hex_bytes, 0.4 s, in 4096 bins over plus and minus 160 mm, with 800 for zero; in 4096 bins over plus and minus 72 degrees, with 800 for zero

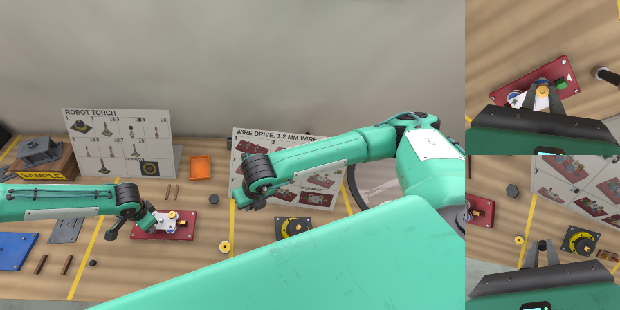R 57 632 273, -2 100 4, 91 0 41, 17. L -294 748 251, -1 100 0, -77 0 64, 25. Base. Head -18 53. Camera 814, 0 80 60, 100 0 0

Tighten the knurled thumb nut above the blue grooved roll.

800800800800800800FFB8018018008077F9801AD6800800800800800
